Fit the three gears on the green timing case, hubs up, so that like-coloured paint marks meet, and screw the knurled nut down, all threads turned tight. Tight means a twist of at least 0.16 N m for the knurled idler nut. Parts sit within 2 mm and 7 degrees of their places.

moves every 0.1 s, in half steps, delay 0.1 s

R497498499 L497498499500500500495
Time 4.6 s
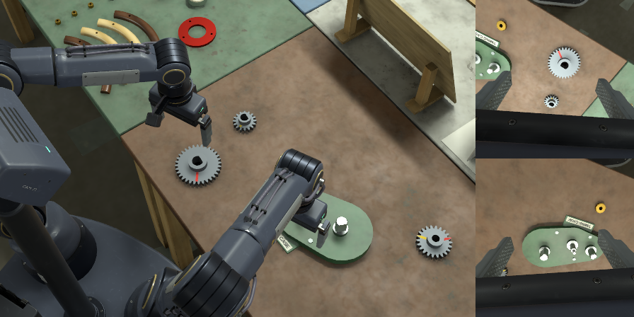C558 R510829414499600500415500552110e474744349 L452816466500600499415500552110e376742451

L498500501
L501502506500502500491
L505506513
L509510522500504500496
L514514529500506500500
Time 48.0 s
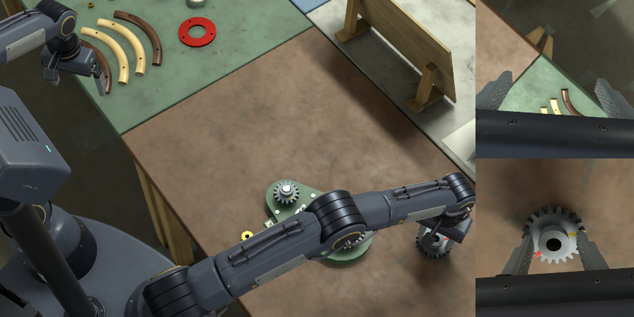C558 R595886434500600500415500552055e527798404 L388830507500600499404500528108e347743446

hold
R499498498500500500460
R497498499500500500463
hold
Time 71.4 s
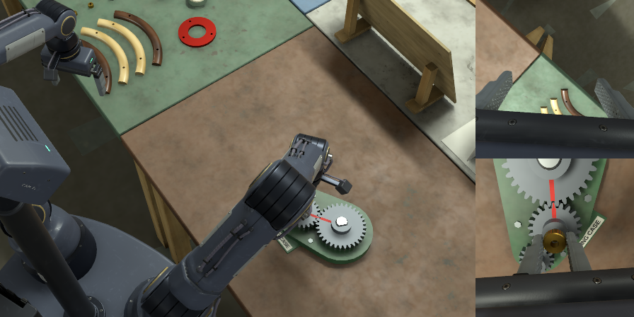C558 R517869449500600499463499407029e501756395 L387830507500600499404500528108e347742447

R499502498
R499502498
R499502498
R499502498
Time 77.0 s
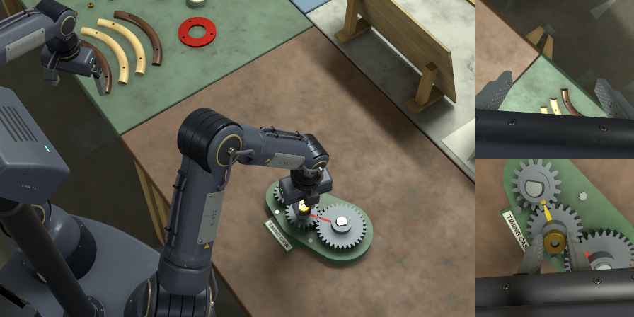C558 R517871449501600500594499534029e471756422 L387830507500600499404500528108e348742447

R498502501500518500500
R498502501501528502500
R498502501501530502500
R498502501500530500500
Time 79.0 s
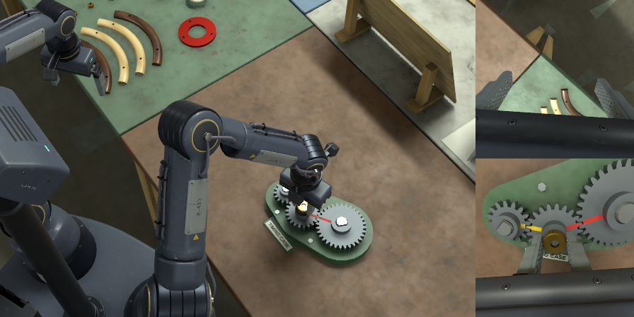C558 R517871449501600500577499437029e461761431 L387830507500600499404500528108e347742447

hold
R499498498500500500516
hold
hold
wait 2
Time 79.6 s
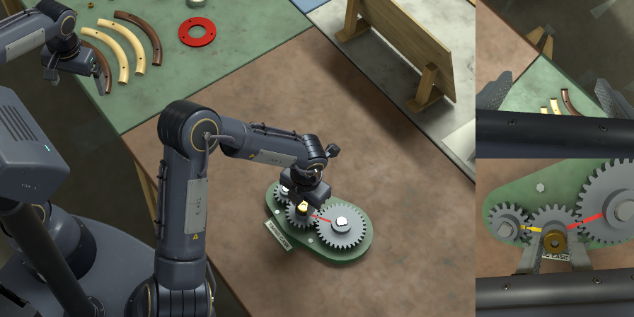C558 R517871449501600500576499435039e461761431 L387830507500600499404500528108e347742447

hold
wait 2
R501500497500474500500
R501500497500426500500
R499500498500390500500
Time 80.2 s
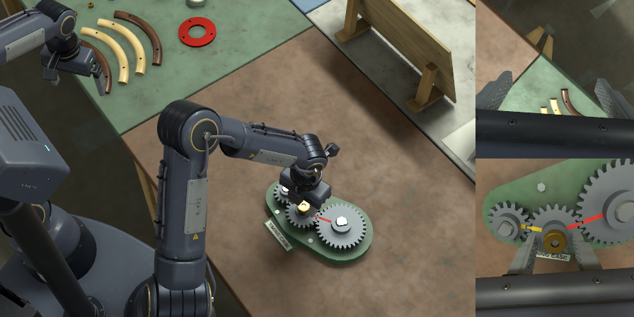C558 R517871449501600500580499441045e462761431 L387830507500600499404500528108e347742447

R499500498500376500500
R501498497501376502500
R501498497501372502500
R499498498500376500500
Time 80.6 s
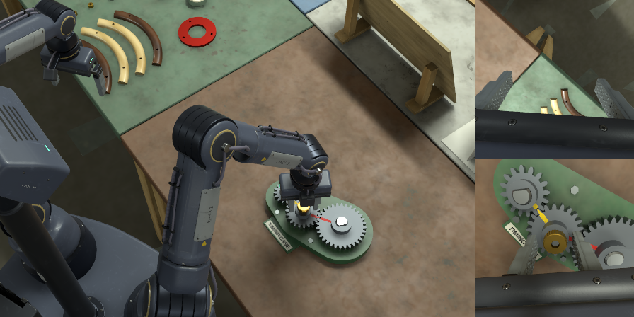C558 R517872449500600500598500520045e470756423 L387830507500600499404500528108e347742447

R497498499500376500500
R499498498500374500500
R501500497501376502500
R499500498501374502500
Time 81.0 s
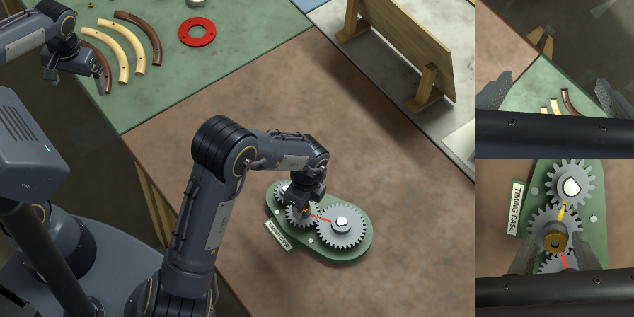C558 R517871449500600500546500589045e479754415 L387830507500600499404500528108e347742447

R500498500501374502500
R499498498500376500500
R499498498500374500500
R499498498500400500500
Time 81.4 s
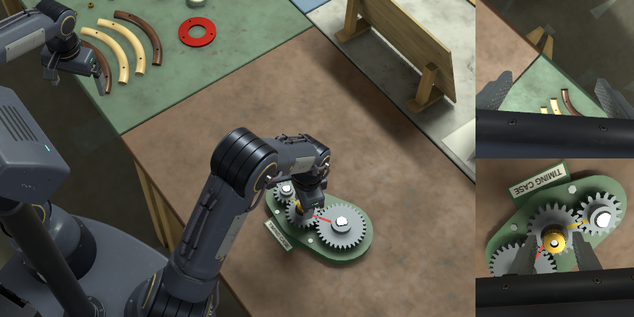C558 R518871449499600500459500591045e487753409 L387830507500600499404500528108e347742447

R499498498500448500500
R497500499500486500500
R497500499
hold
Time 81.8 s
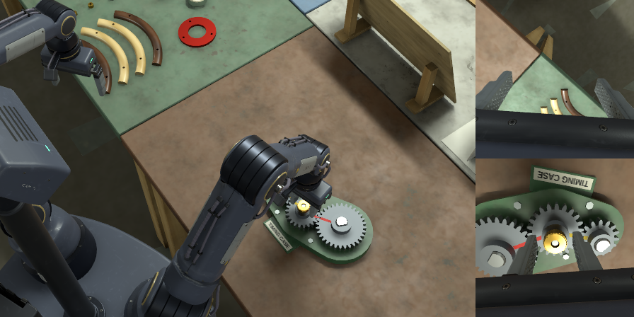C558 R518871449499600499423500564045e490754406 L387830507500600499404500528108e347742447

hold
R499498498500500500497
hold
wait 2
R499500498502500499497
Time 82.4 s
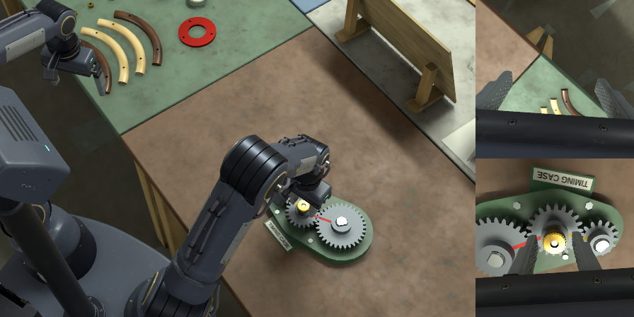C558 R517871449499600499423500564042e490754406 L387830507500600499404500528108e347742447

hold
R499498498500500500497
R499498498
R499498498500500500497
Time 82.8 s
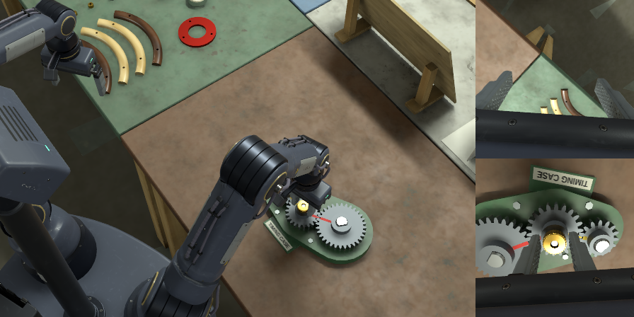C558 R518871449499600500423500564036e490754406 L387830507500600499404500528108e347742447

hold
R499500498500500500497
R499500498
R499498498500500500497
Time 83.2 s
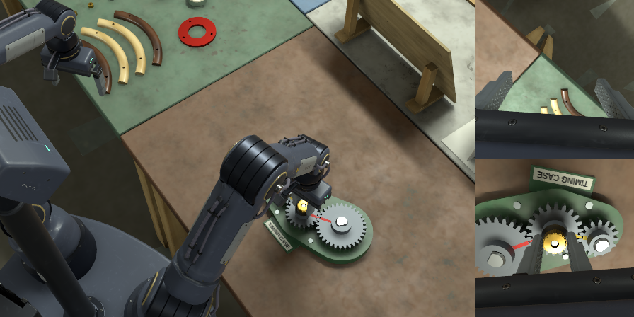C558 R518871449499600500423500564030e490754406 L387830507500600499404500528108e347742447

R499498498
R499498498500500500497
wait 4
R499498498500500500497
hold
hold
R499498498500518500500
R499498498500548500500
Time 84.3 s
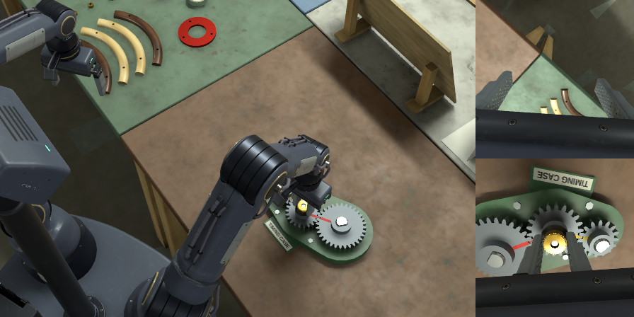C558 R518872449499600499424500565029e490754406 L387830507500600499404500528108e347742447

R499498498500572500500
R499498498500582500500
R499498498500580500500
R499498498500580500500
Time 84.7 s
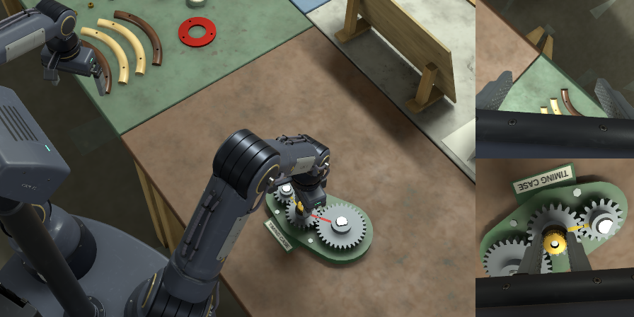C558 R518872449499600500465500594029e487753409 L387830507500600499404500528108e347742447

R499498498500582500500
R499498498500580500500
R499498498500580500500
R499498498500582500500
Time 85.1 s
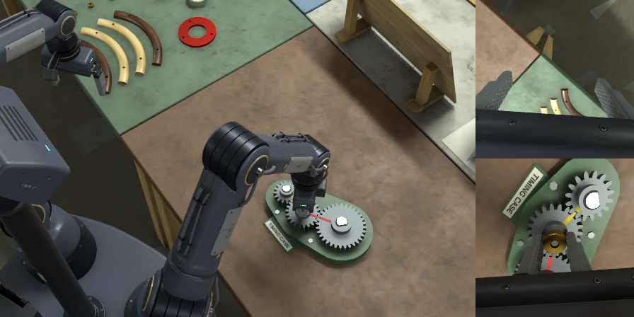C558 R517872449499600501521500598029e482753412 L387830507500600499404500528108e347742447

R499498498499582498500
R499498498499580498500
R499498498500582500500
R499498498500580500500
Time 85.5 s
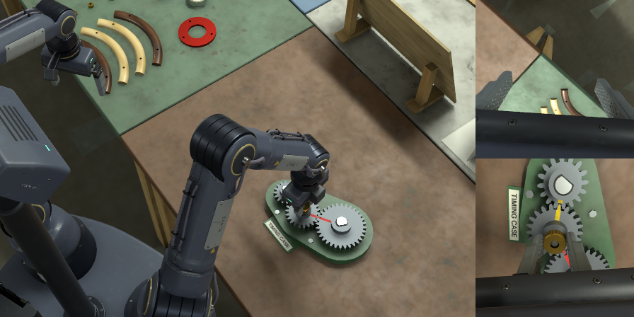C558 R517872449500600500572500570029e477754417 L387830507500600499404500528108e347742447

R499498498500580500500
R499498498500580500500
R499498498500580500500
R499498498499580498500
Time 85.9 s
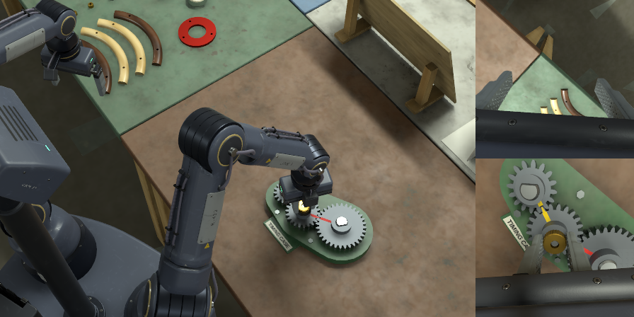C558 R517872449500600501598500518029e472756422 L387830507500600499404500528108e347742447

R499496498499580498500
R499496498500580500500
R499496498500580500500
R499496498500580500500
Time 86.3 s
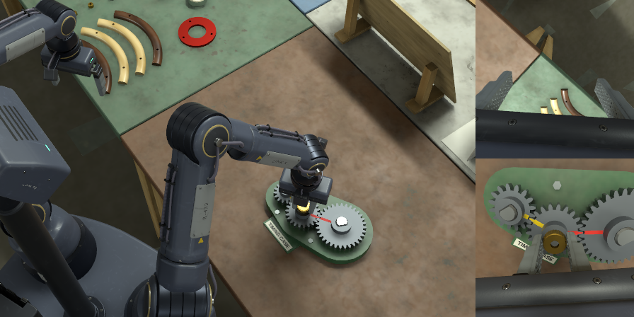C558 R517872449500600500592500461029e466758427 L387830507500600499404500528108e347742447

R499496498499580498500
R499496498499582498500
R499496498500562500500
R499496498500532500500
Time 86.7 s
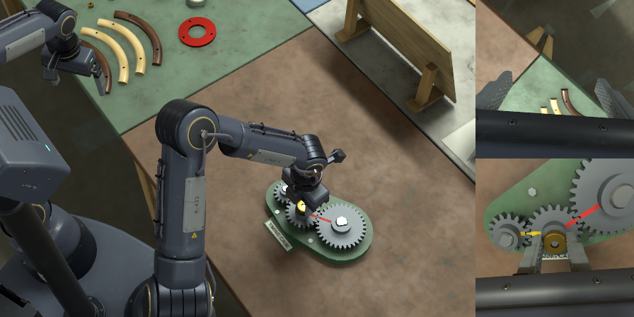C558 R517872449501600500556499417029e460762433 L387830507500600499404500528108e347742447

hold
hold
R499498498500500500516
hold
hold
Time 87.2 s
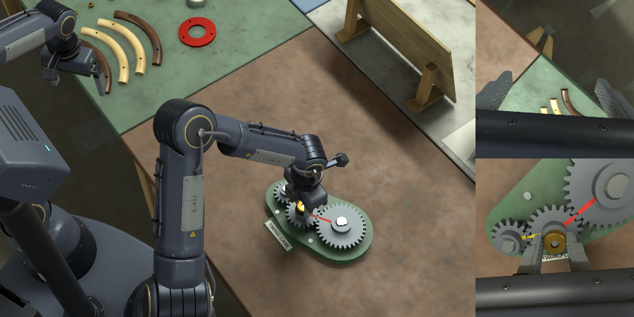C558 R517872449501600500549499413029e459763434 L387830507500600499404500528108e347742447

hold
hold
hold
hold
R499500498500474500500
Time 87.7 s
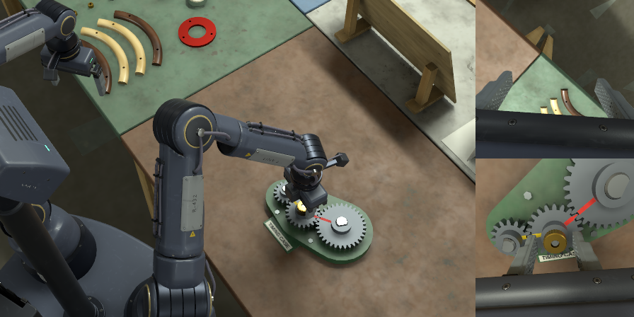C558 R517872449501600499549499413045e459763434 L387830507500600499404500528108e347742447

R501500497500426500500
R501500497500388500500
R501498497500374500500
R499498498501376502500
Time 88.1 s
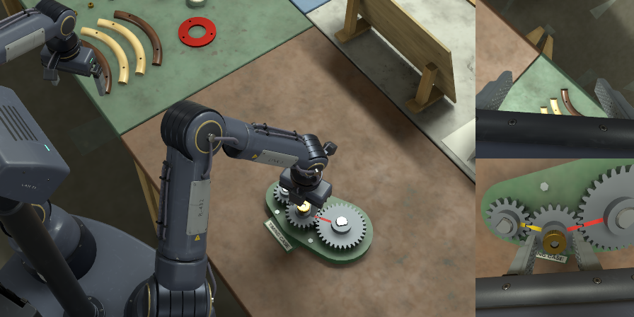C558 R517872449501600500588499453045e463760430 L387830507500600499404500528108e347742447

R499498498501376502500
R499498498500374500500
R499498498502374499500
R499498498501374502500
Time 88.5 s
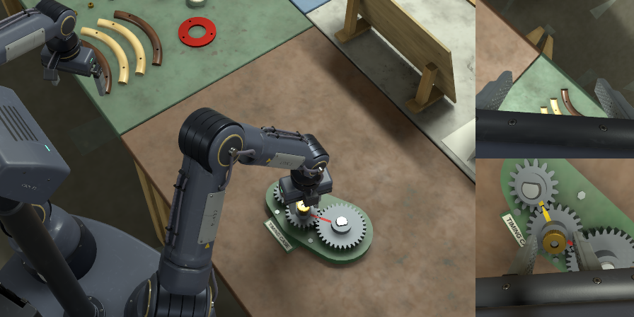C558 R517872449501600500592499540045e472756422 L387830507500600499404500528108e347742447

R501500497501376502500
R499500498500376500500
R498498496500374500500
R499498498500376500500
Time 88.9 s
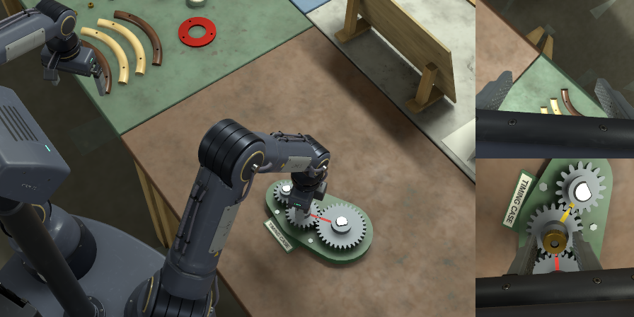C558 R517872449500600501526500596045e481754414 L387830507500600499404500528108e347742447

R499498498500374500500
R499498498500400500500
R499498498500450500500
hold
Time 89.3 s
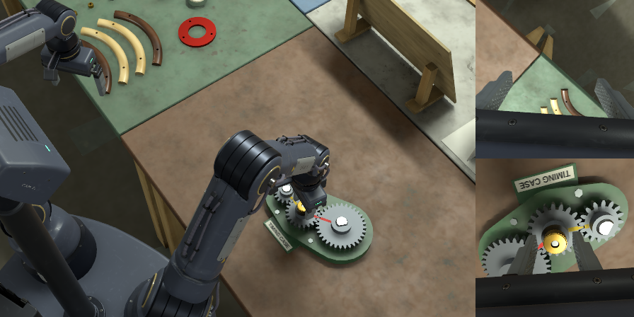C558 R518872449499600500452500588045e487753408 L387830507500600499404500528108e347742447

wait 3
R499500498500500500497
hold
hold
R499498498
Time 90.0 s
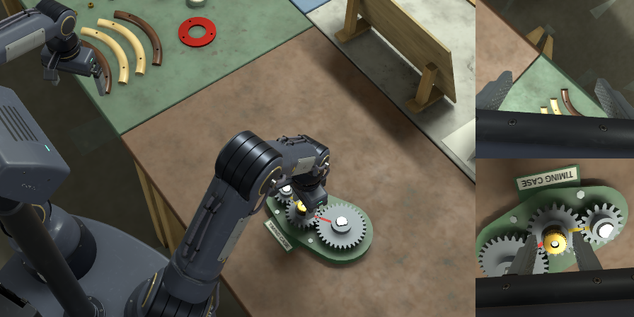C558 R518872449499600500450500587045e488754408 L387830507500600499404500528108e347742447

hold
R499498498500500500497
hold
R499498498500500500497
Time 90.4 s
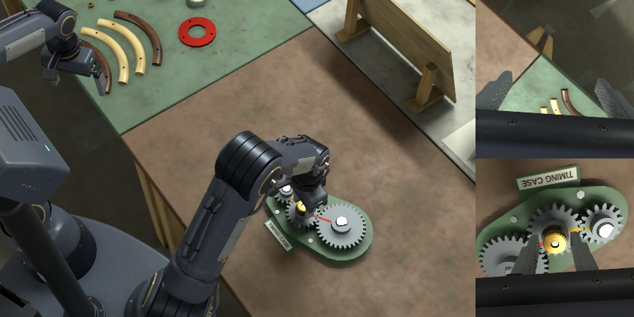C558 R518872449499600500450500587039e488754408 L387830507500600499404500528108e347742447

hold
R499498498500500500497
hold
R499500498500500500497
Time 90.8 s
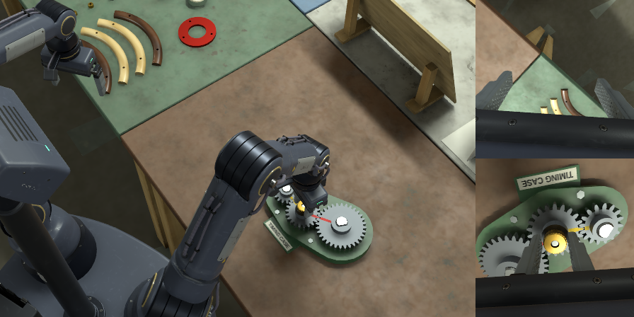C558 R518872449499600500450500587033e488754408 L387830507500600499404500528108e347742447

hold
R499500498500500500497
hold
R499498498500500500497
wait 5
R499498498500518500500
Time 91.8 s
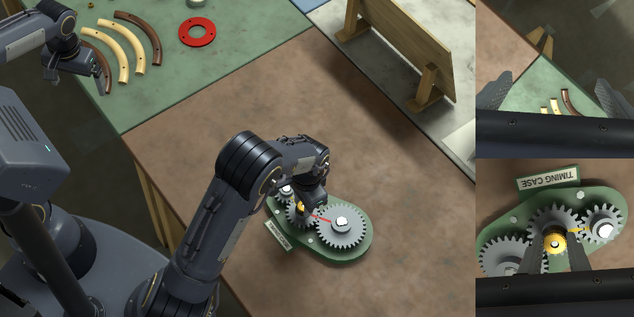C558 R518872449499600500450500587029e488754408 L387830507500600499404500528108e347742447

R499498498500550500500
R499498498502574499500
R499498498502584499500
R499498498500584500500
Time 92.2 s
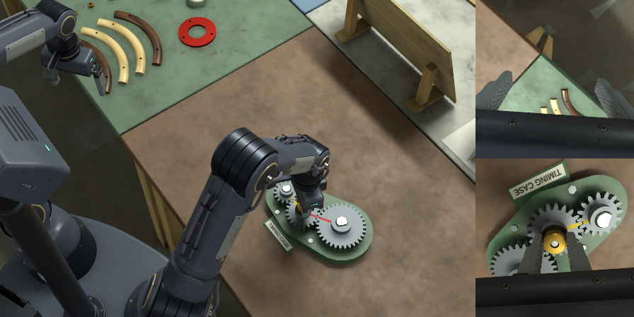C558 R517872449499600500478500598029e486753410 L387830507500600499404500528108e347742447

R499498498500582500500
R499498498500582500500
R499498498500582500500
R499498498500584500500
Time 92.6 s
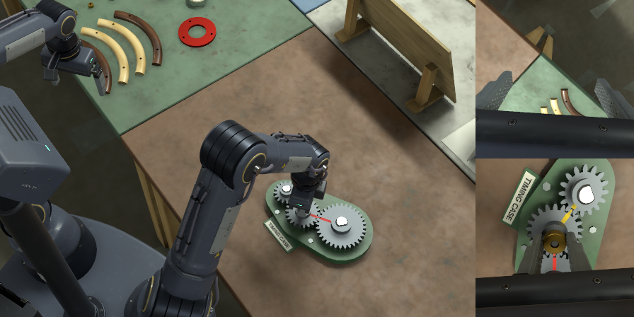C558 R517872449499600501536500593029e481754414 L387830507500600499404500528108e347742447

R499498498500584500500
R499498498500584500500
R499498498500584500500
R499498498500584500500
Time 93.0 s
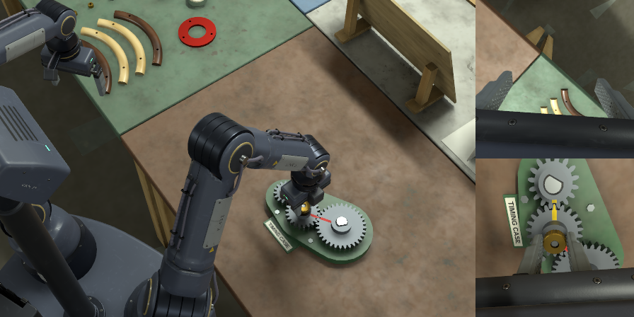C558 R517872449500600501583500556029e475754419 L387830507500600499404500528108e347742447

R499498498500582500500
R499498498500584500500
R499498498500582500500
R499498498500584500500
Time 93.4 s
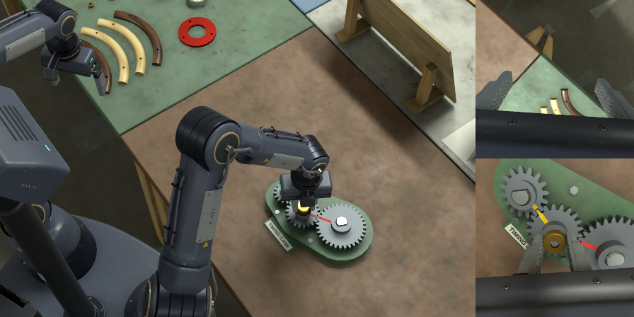C558 R517872449500600501600500500029e470756424 L387830507500600499404500528108e347742447

R499498498500586500500
R499498498498586501500
R499498498498582501500
R499498498499582498500
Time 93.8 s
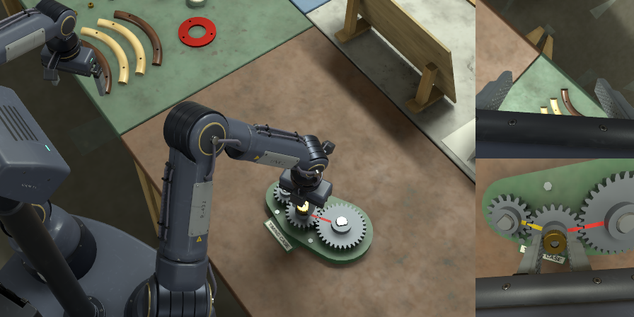C558 R517872449500600500582500443029e464760429 L387830507500600499404500528108e347742447

R499498498499566498500
R499498498500534500500
hold
hold
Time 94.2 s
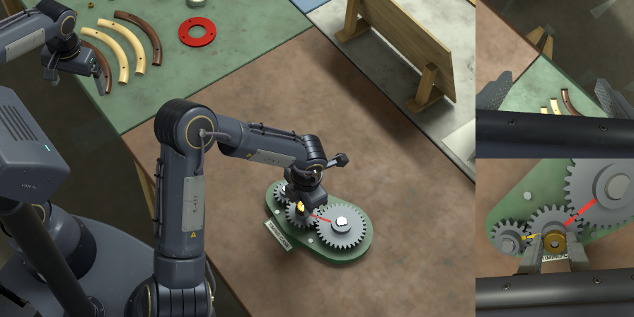C558 R517872449501600500549499413029e459763434 L387830507500600499404500528108e347742447

R499498498500500500516
hold
hold
hold
hold
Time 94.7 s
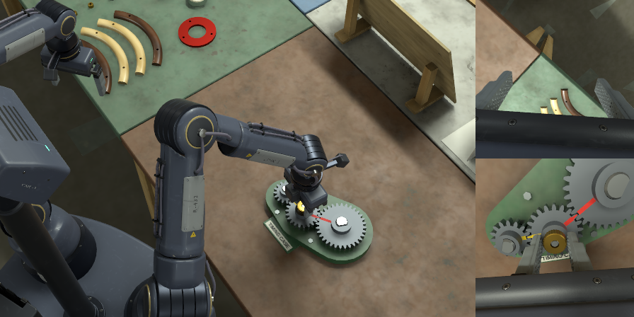C558 R517872449501600500549500413039e459763434 L387830507500600499404500528108e347742447

hold
hold
R501500497500474500500
R501500497500426500500
R501500497500388500500
